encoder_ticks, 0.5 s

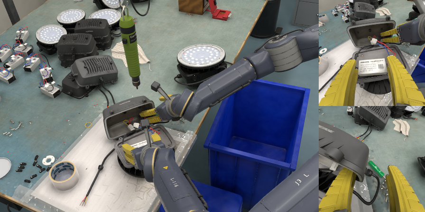R joints 60 -21 -88 43 33 -86 -69, 736 207 52, 77 -14 -62, -13 -99 7, 79. L joints 41 68 -65 101 68 -19 -168, 635 393 95, 71 -42 -56, -50 -86 0, 77. Camera 80 889 964, 49 -53 -69, -78 -62 -8
2732,1813,1050,2536,2422,1070,1263,79,2511,2823,1308,3197,2819,1827,132,77

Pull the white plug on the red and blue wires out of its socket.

2733,1812,1050,2534,2422,1068,1263,78,2518,2827,1300,3199,2833,1822,121,54
